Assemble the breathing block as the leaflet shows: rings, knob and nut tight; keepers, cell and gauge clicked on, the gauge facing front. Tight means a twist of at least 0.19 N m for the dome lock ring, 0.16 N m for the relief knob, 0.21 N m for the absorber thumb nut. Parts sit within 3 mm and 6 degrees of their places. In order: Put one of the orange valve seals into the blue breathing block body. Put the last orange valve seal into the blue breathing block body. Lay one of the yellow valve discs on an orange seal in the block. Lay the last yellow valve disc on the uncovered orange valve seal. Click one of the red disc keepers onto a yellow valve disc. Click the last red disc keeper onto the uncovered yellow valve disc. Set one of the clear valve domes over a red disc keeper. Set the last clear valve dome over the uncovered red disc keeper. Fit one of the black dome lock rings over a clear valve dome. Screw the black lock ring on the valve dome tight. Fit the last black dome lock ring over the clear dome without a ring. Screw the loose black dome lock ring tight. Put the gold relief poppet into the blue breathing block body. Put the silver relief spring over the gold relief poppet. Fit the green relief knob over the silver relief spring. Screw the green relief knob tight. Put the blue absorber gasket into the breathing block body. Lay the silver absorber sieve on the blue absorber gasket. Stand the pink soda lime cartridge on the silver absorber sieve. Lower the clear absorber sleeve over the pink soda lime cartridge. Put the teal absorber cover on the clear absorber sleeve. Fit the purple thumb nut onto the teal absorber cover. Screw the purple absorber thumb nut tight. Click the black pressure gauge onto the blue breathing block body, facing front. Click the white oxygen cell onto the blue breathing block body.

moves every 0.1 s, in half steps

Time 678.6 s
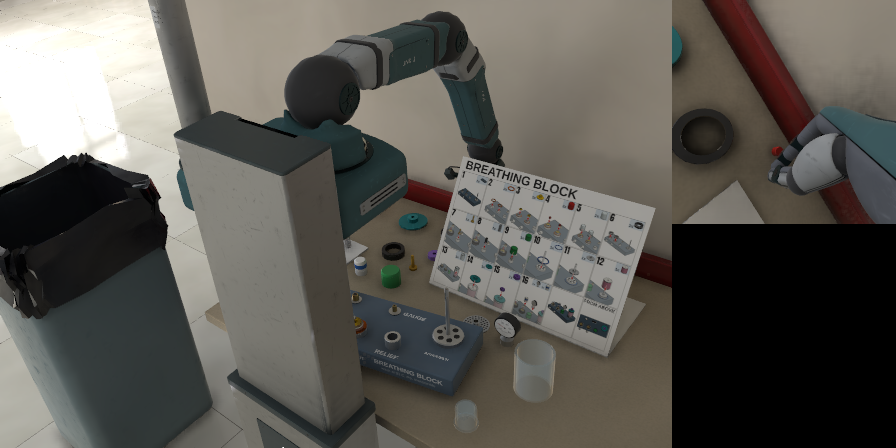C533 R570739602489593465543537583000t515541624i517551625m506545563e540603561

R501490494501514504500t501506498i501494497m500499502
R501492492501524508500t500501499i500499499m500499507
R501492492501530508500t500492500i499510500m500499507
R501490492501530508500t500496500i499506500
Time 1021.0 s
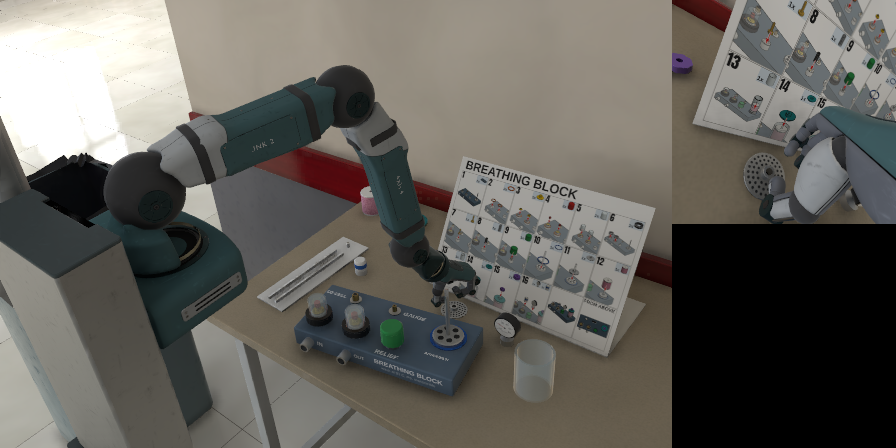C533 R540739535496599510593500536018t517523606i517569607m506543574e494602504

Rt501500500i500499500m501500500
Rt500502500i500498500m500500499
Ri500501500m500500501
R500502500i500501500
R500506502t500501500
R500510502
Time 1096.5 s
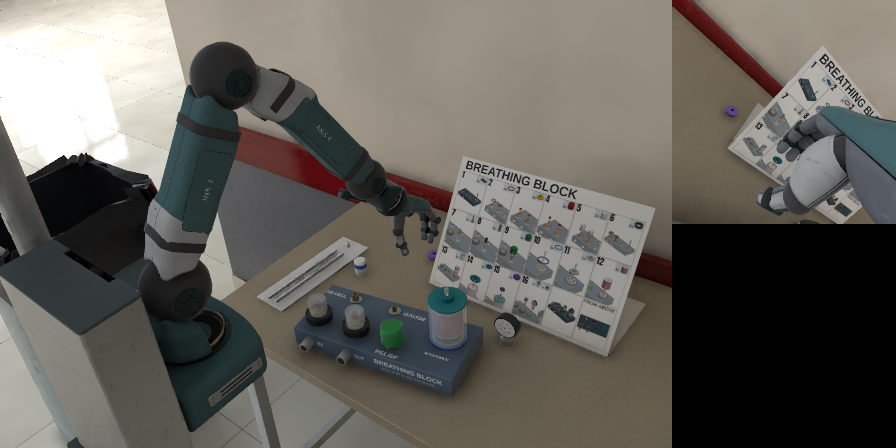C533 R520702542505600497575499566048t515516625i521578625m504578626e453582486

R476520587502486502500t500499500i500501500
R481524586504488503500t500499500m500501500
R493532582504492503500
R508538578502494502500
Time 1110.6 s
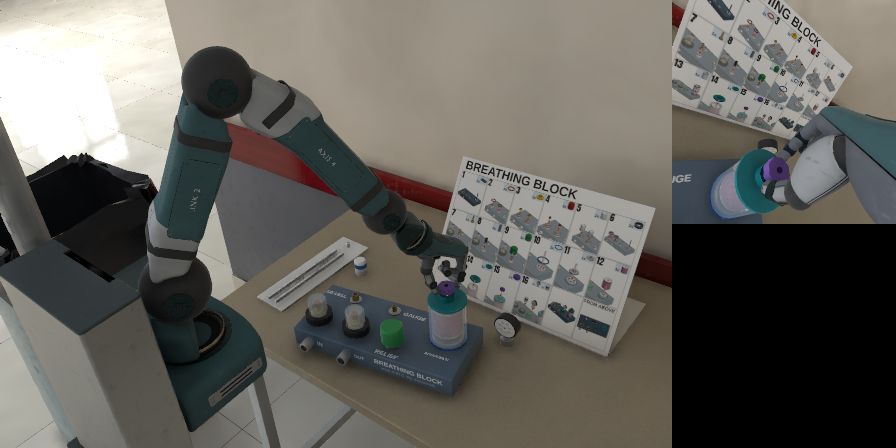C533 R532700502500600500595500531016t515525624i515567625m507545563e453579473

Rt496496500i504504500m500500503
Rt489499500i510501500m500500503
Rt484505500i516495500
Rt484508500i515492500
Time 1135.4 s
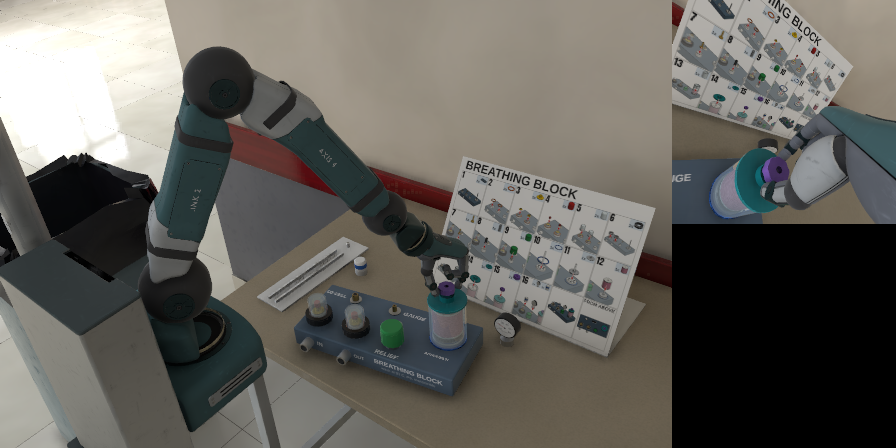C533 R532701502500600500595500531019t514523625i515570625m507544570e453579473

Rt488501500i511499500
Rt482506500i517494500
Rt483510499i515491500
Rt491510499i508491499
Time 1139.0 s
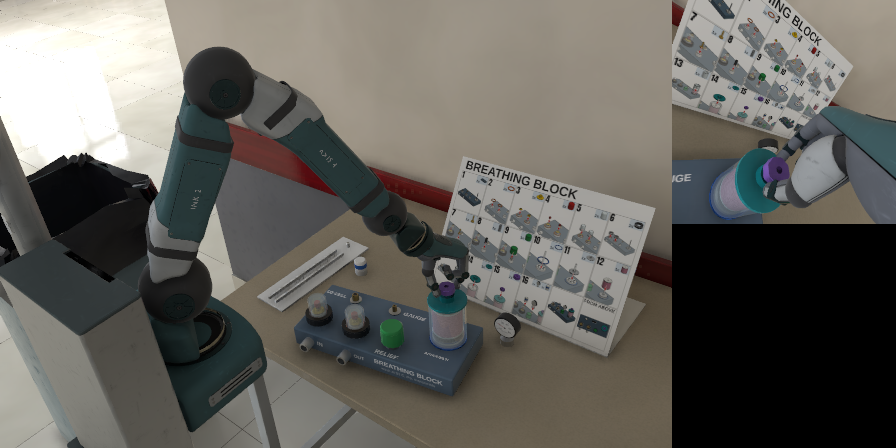C533 R532701502500600500595500531015t513525625i516566625m507544570e453580473

Rt504497500i499506500
Rt501496500
Rt495498500i505503500
Rt486502500i512498500
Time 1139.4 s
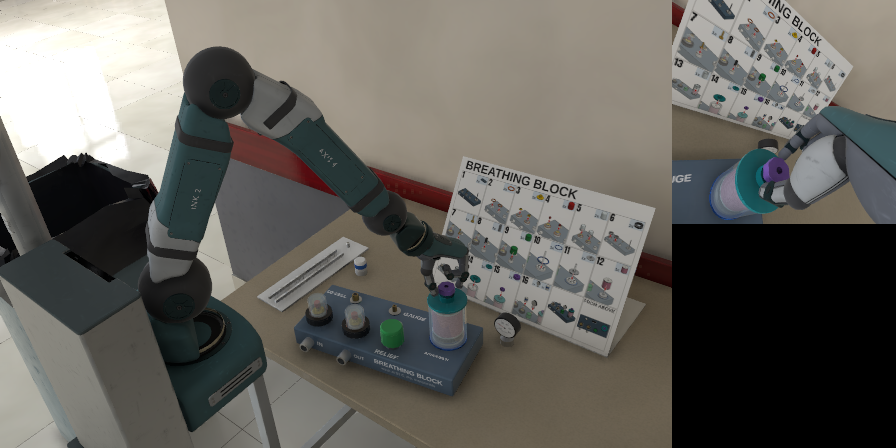C533 R532701502500600500595500531021t514522625i516572625m507544570e453580473

Rt482507500i517493500
Rt484509499i514492500
Rt494510499i507491499
Rt503511500i499491499
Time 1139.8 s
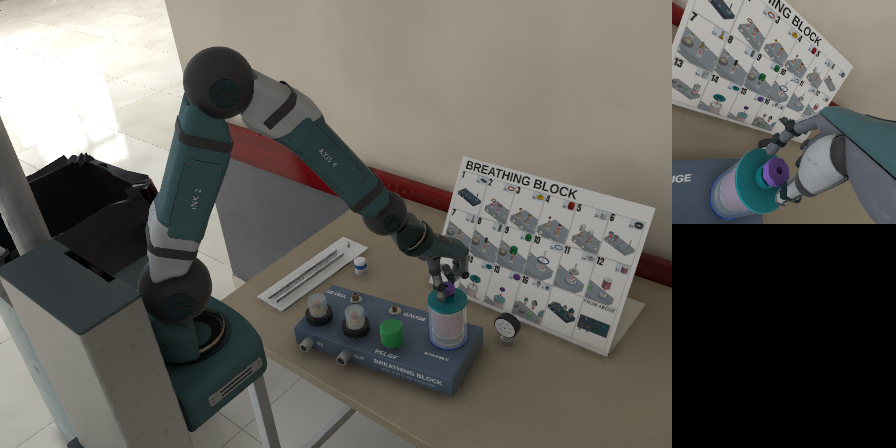C533 R532701502500600500595500531010t496529625i533564625m507544570e453580473

Rt508511500i494490498
Rt509507501
hold
Rt510504500i495496498
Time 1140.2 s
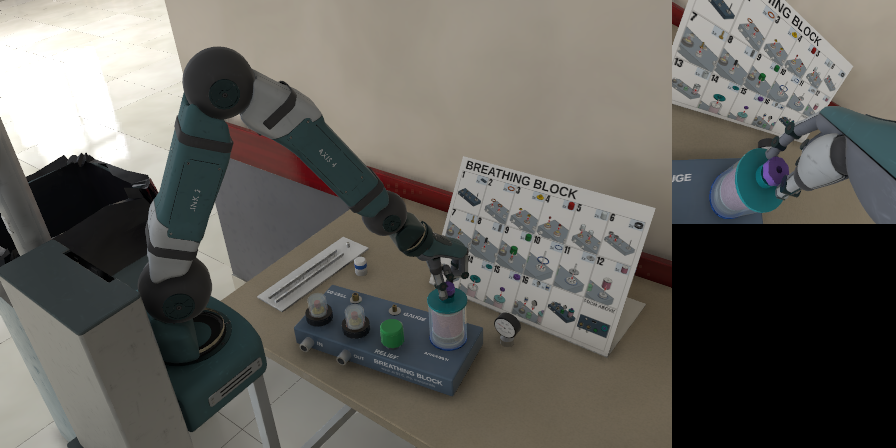C533 R532701502500600500595500531004t498533625i530560625m507544570e453580473

Rt511505499i494496498
Rt512504499i492497498
Rt513505498i492496498
R500500500t513506498i492496498
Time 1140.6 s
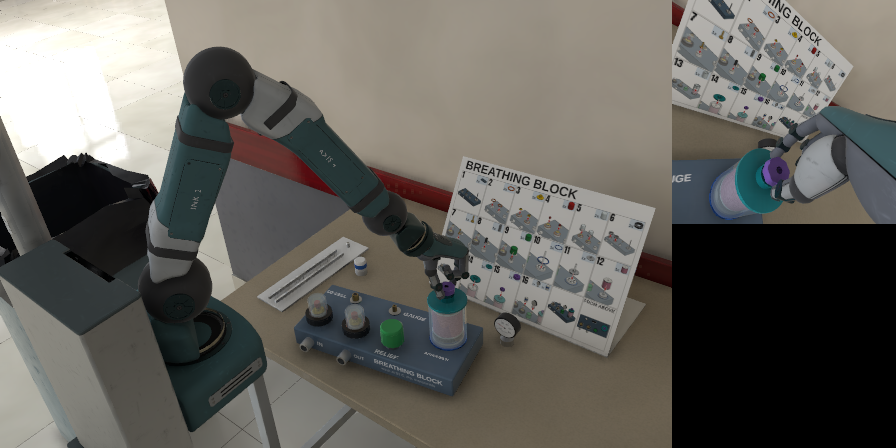C533 R532701502500600500595500531011t504528625i524564625m507544570e453580473

Rt513508498i493494498
Rt511509498
Rt506500500i496502500
Rt504498500i498505500
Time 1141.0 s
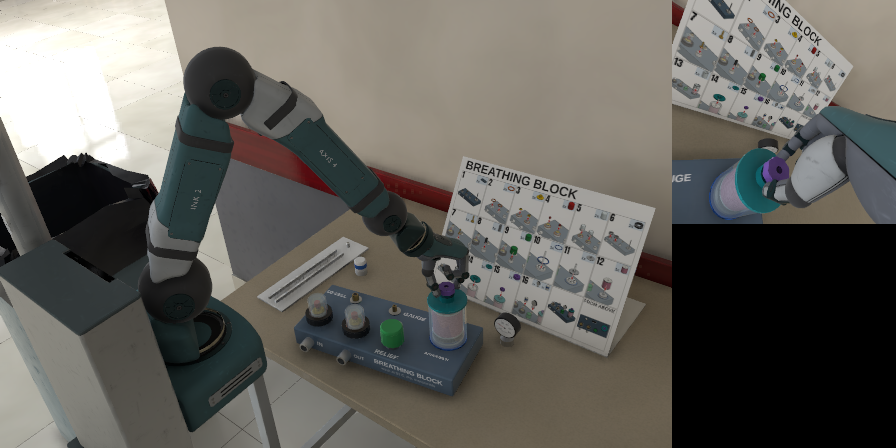C533 R532701502501600500595500531015t513525625i516566625m507544570e453580473

Rt503496500i498506500
Rt498497500i502504500
Rt490500500i510501500
Rt483505500i516495500
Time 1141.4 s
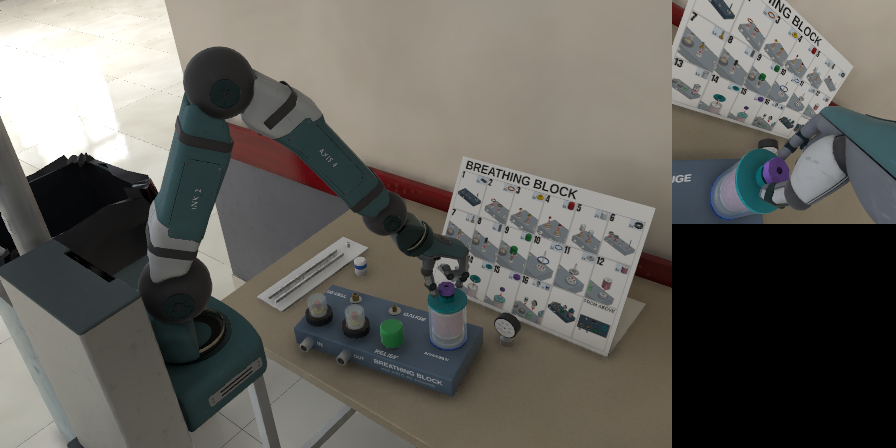C533 R532701502500600500595500531022t512521625i518572625m507544570e453580473

Rt483509499i517491500
Rt490510499i510491500
Rt499511499i501491499
Rt506511500i495490498
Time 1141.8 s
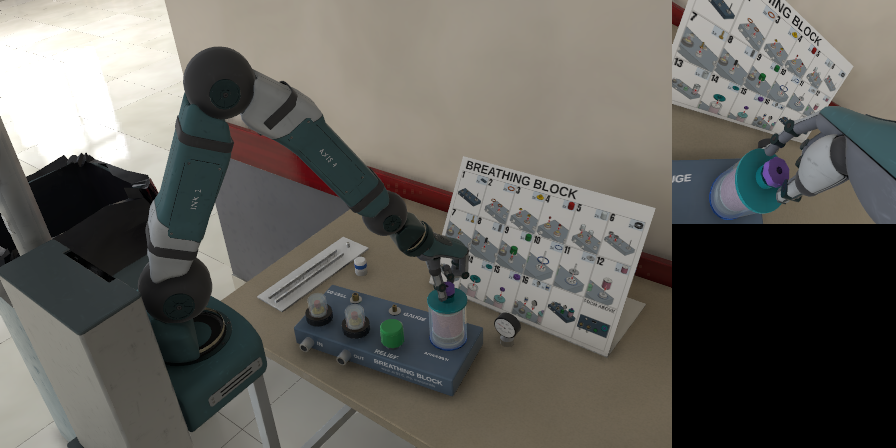C533 R532701502500600500595500531007t496531625i533562625m507544570e453580473

Rt508510500i493490498
Rt509506501i495494499
Rt509505500i495496498
Rt511504500i495496498
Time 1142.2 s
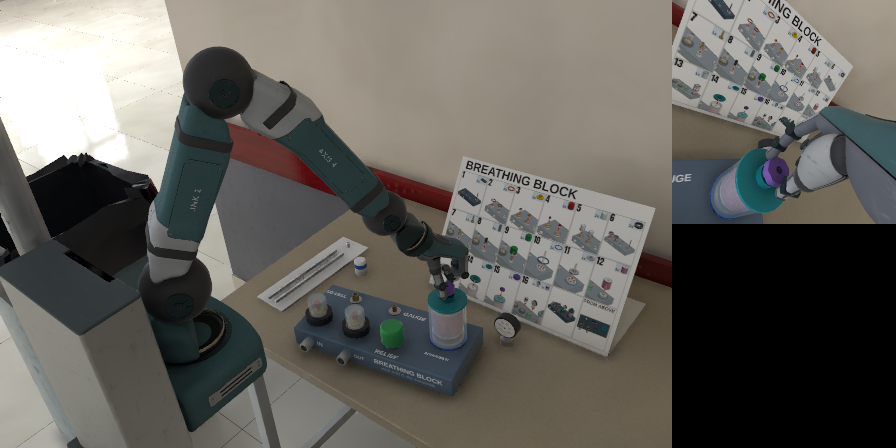C533 R532701502501600500595500531005t498532625i529560625m507544570e453580473

Rt512505499i493497497
Rt512505499i492496498
Rt513506498i492496498
Rt513507498i493495498
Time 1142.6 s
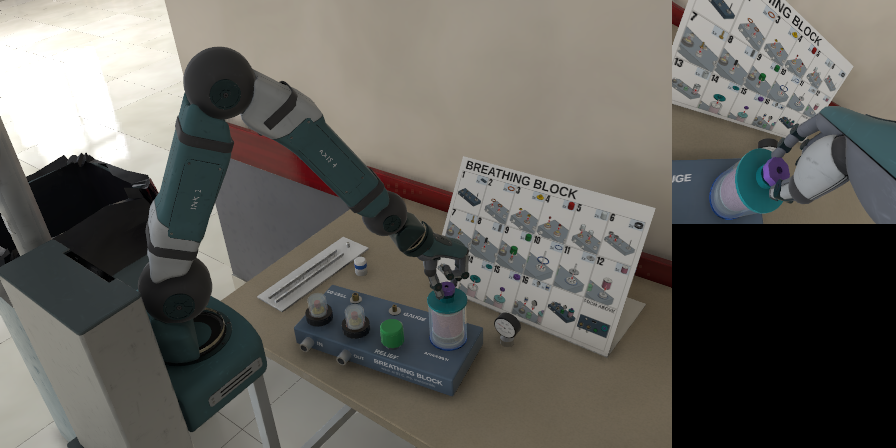C533 R532701502500600500595500531011t505528625i523564625m507544570e453580473

Rt512508498i494494498
hold
Rt505498500i497503500
Rt503496499i499506500
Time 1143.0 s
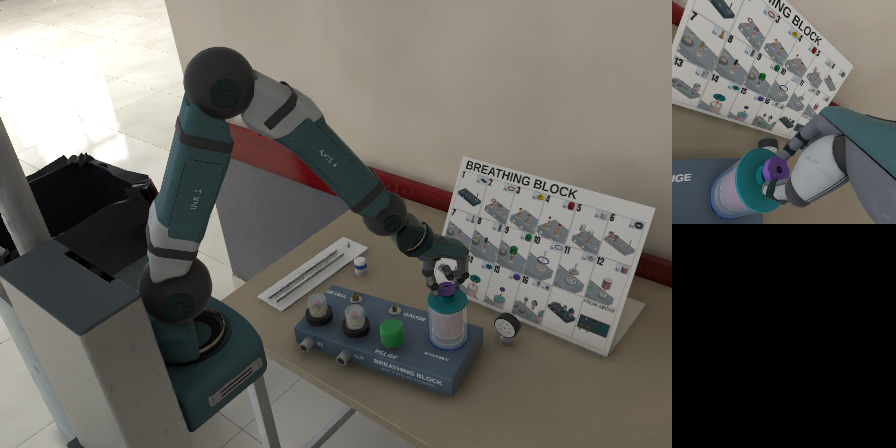C533 R532701502500600500595500531015t514525625i515567625m507544570e453580473

Rt501496499i501506500
R500500500t494498500i507503500
Rt485503500i514497500
Rt481508500i517492500
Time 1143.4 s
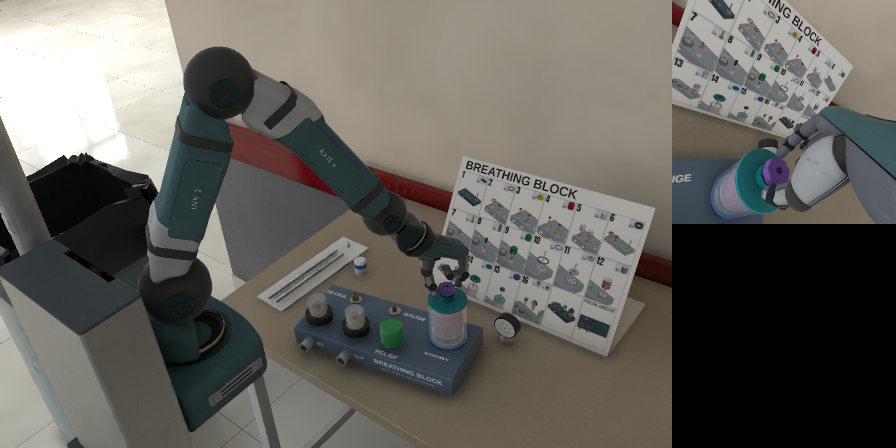C533 R532701502501600500595500531021t512521625i519572625m507544570e453580473

Rt486510499i512491500
Rt495510499i504491499
Rt504511500i497491499
Rt508510500i494490498
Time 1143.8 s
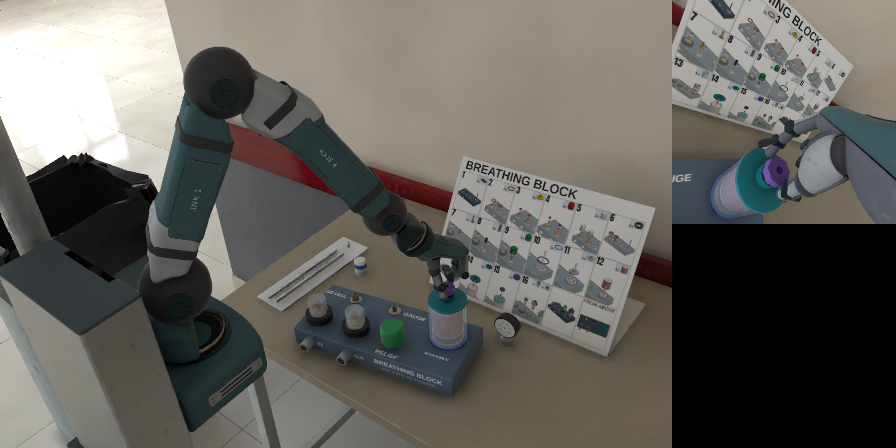C533 R532701502500600500595500531005t497532624i532560625m507544570e453580473

Rt509506501i495494499
Rt509505500
Rt510504500i495496498
Rt511505499i494496497
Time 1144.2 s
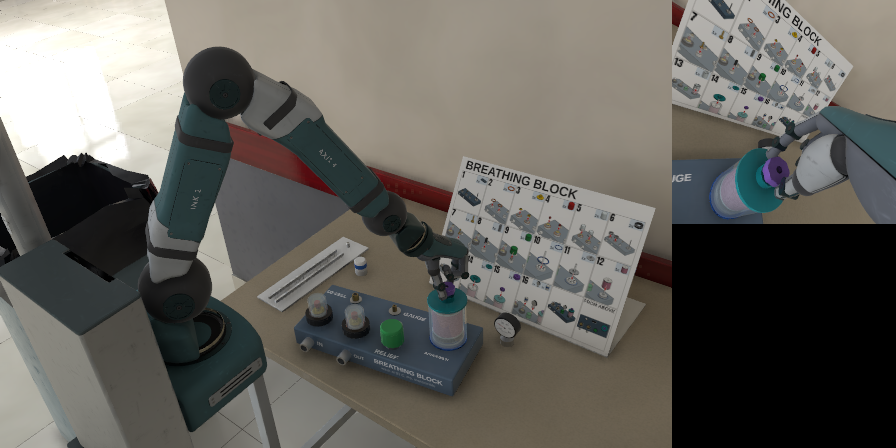C533 R532701502500600500595500531005t499532625i530560625m507544570e453580473

Rt512505499i492497498
Rt513505499i492496498
Rt513506498i492495498
Rt512508498i493494498
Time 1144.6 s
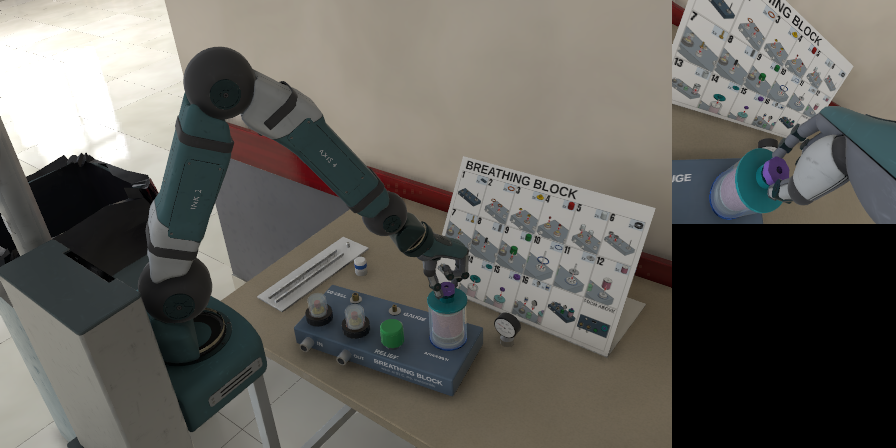C533 R532701502500600500595500531012t506528625i522565625m507544570e453580473

Rt510509498
Rt506499500i497502500
Rt503496500i498505500
Rt502495500i499506500
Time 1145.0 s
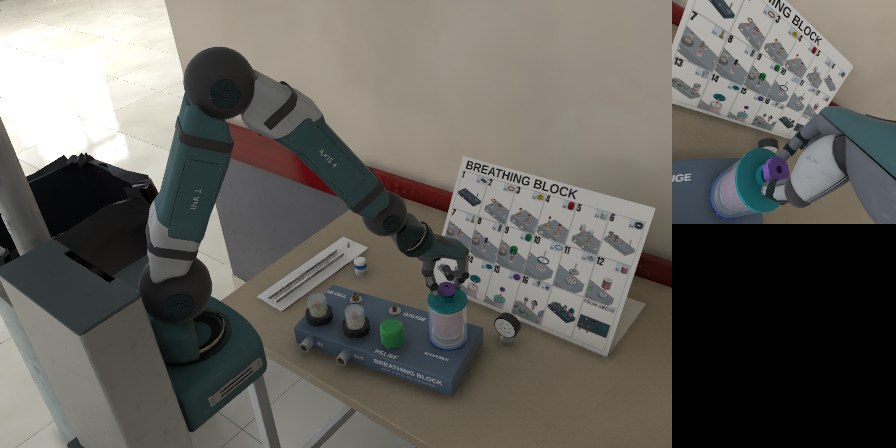C533 R532701502500600500595500531017t514524625i515568625m507544570e453580473

Rt497497500i504504500
Rt488501500i511500500
Rt483506500i517494500
Rt483510499i515491500
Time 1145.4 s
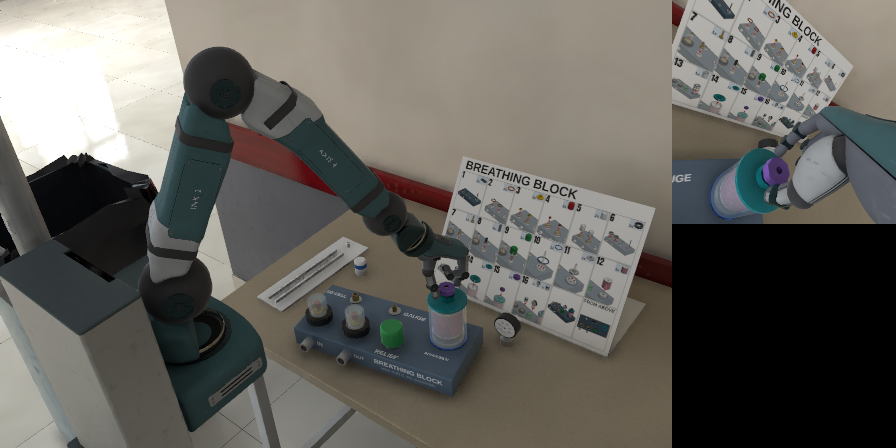C533 R532701502500600500595500531019t505523626i525570625m507544570e453580473

Rt491510499i508491500
Rt501511499i500490499
Rt508511500i495490498
Rt510507501i494492498
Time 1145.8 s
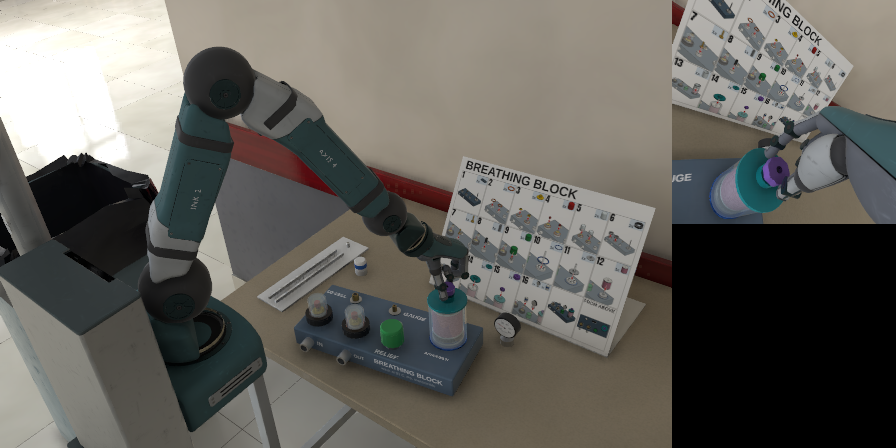C533 R532701502500600500595500531004t497533625i532560625m507544570e453580473

hold
Rt509505500i495495498
Rt510505499i494496498
Rt512505499i493497498
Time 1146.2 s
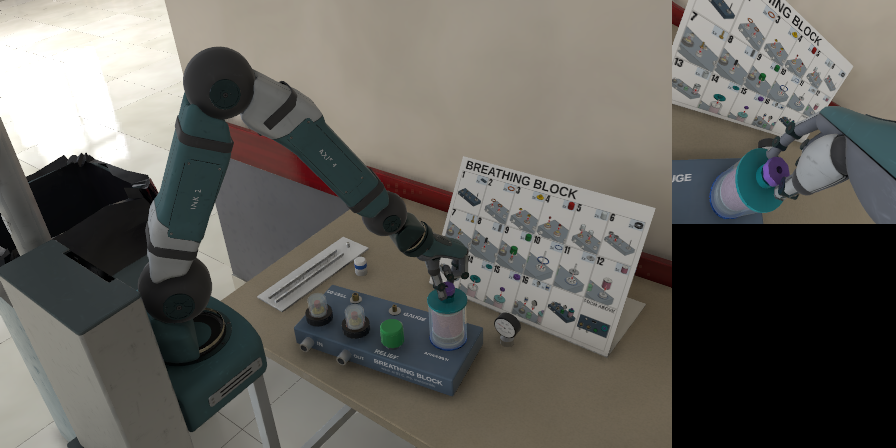C533 R532701502500600500595500531007t500531625i529561625m507544570e453580473

Rt513505499i492496498
R500500500t513506498i491495498
Rt513507498i492494498
Rt511509498i494493498
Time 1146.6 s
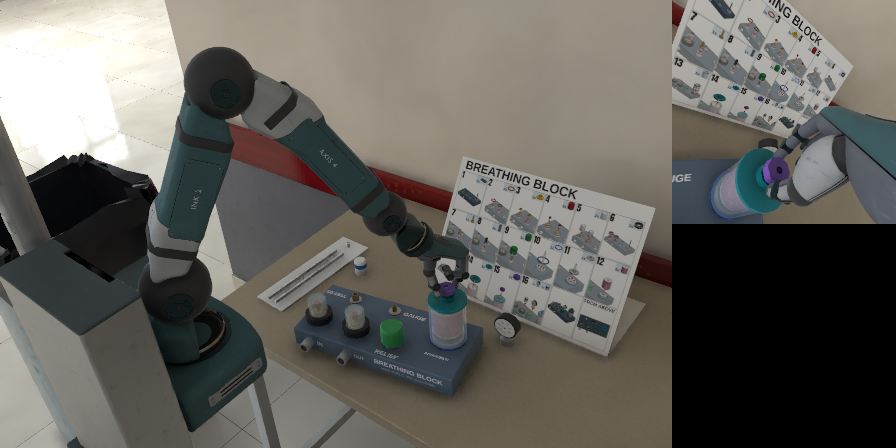C533 R532701502500600500595500531013t508527625i520565625m507544570e454580473

Rt506500500i496502500
Rt504498500i498504500
Rt503496500i499506500
Rt500497500i502504500
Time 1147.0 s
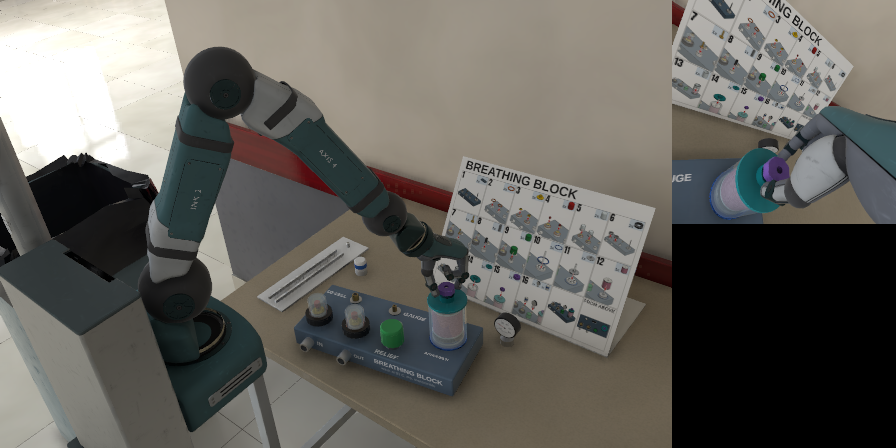C533 R532701502501600500595500531018t514524625i515569625m507544570e454580473

Rt491499500i508502500
Rt484504500i515496500
Rt482509499i517492500
Rt488510499i511491500
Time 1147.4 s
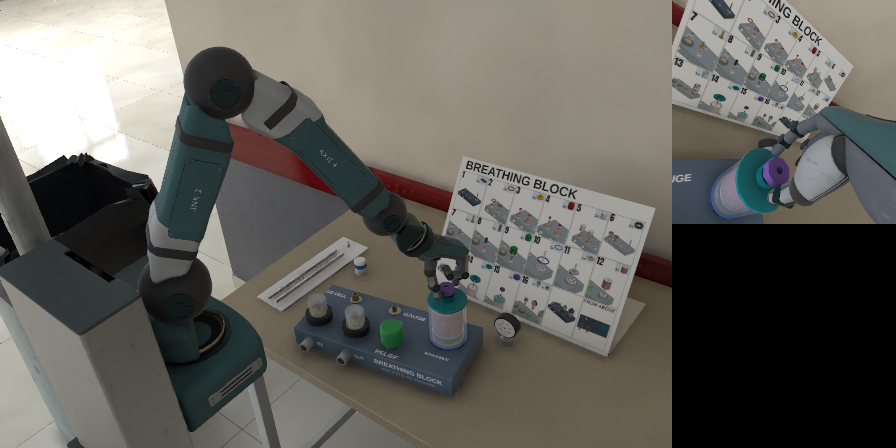C533 R532701502500600500595500531019t504523626i526570626m507544570e454580473

Rt497510499i503491499
Rt505510500i496490498
Rt509510500i494490498
Rt509506500i495494498
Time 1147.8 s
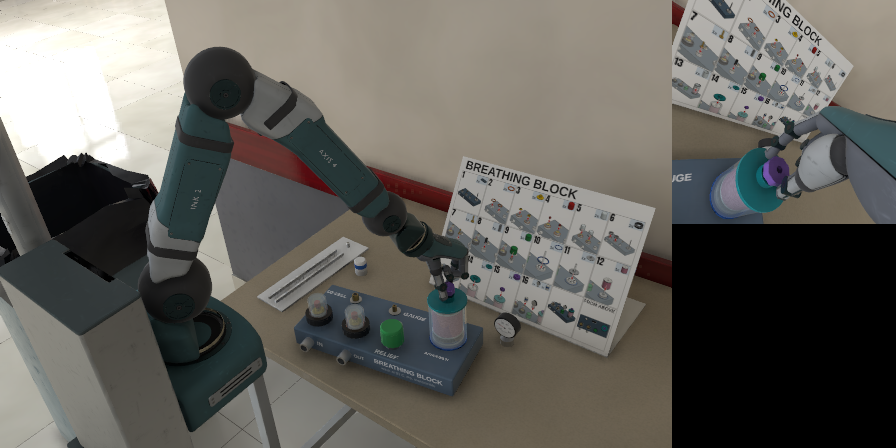C533 R532701502500600500595500531004t498533625i531560625m507544570e454580473

Rt509505500i495495498
Rt509505500i494496498
Rt511504499i493496498
Rt513505499i493496498
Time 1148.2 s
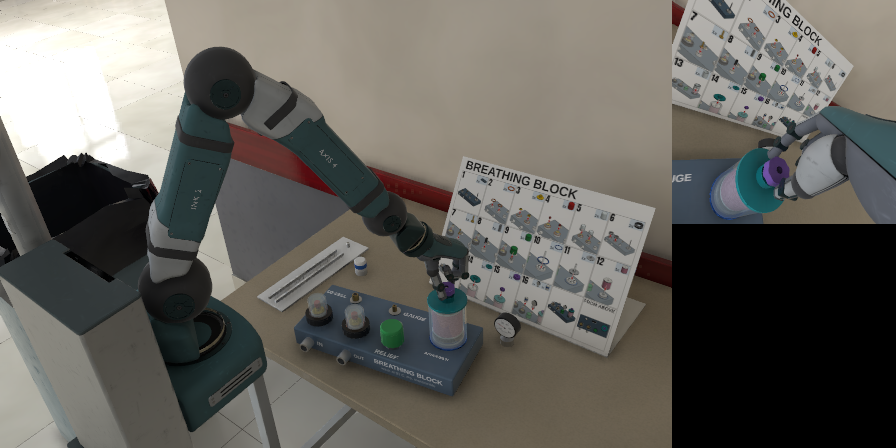C533 R532701502500600500595500531008t500531625i527562625m507544570e454580473

Rt514505499i492496498
Rt513507498i492495498
R500500500t512509498i493494498
Rt510509498
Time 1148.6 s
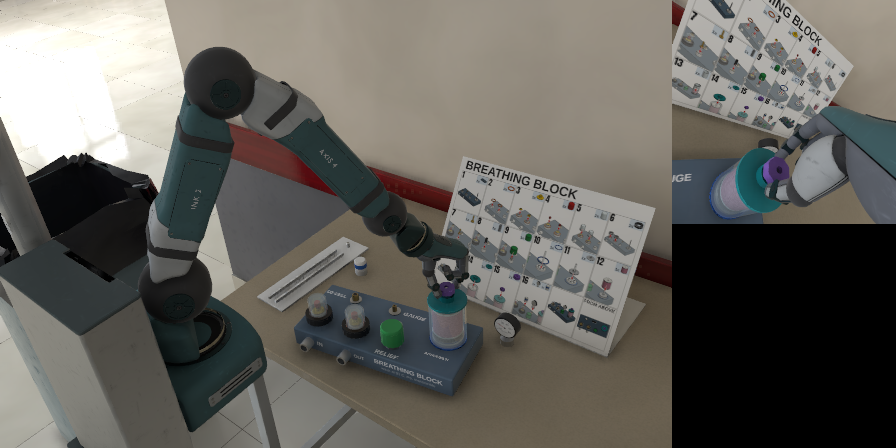C533 R532701502500600500595500531014t511526625i517566625m507544570e454580473

Rt505499500i497502500
Rt503496500i499505500
Ri499506500
Rt495498500i505504500
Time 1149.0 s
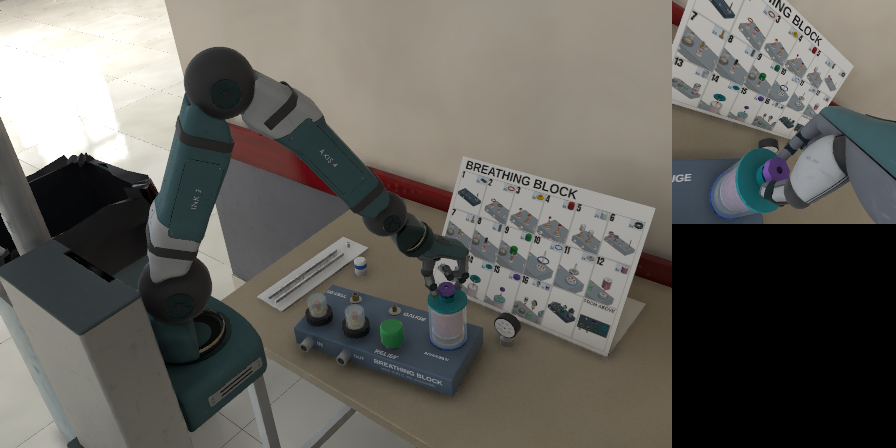C533 R532701502500600500595500531020t515522625i514570625m507544570e454580473

Rt487502500i513499500
Rt482507500i518493500
Rt484509499i514491500
Rt493510499i506491499
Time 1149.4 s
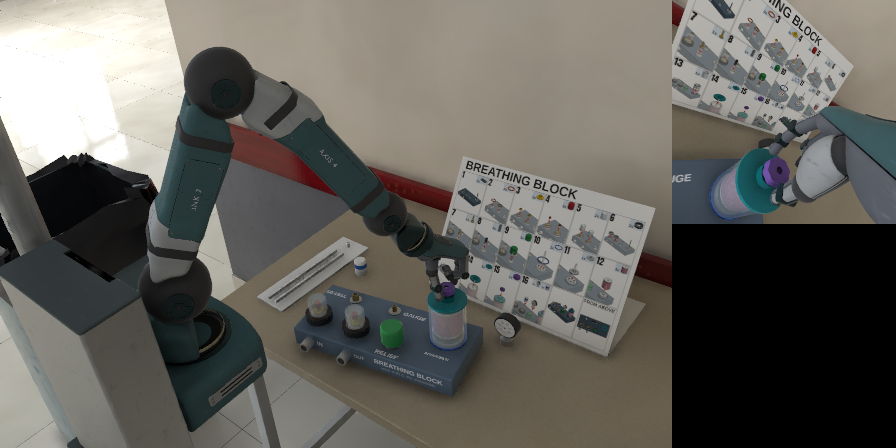C533 R532701502500600500595500531014t498526625i532567625m507544570e454580473

Rt502511500i498490499
Rt508511500i494490498
Rt510507501
Ri495495498
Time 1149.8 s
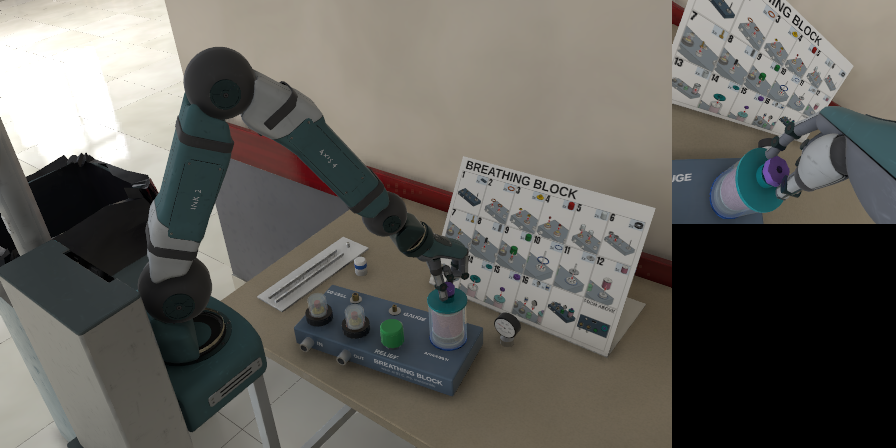C533 R532701502500600500595500531004t498533625i530560625m507544570e454580473

Rt509505500i495495498
Rt511505499i494496498
Rt512505499i493496498
Rt513505498i492496497
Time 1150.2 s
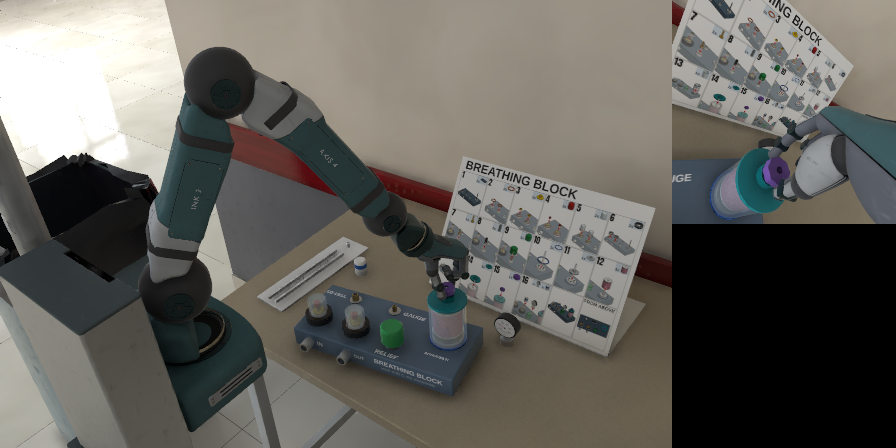C533 R532701502500600500595500531009t501530625i526563625m507544570e454580473

Rt514506498i492495498
Rt513508498i493494498
Rt511509498i495493498
Rt506500500i496502500
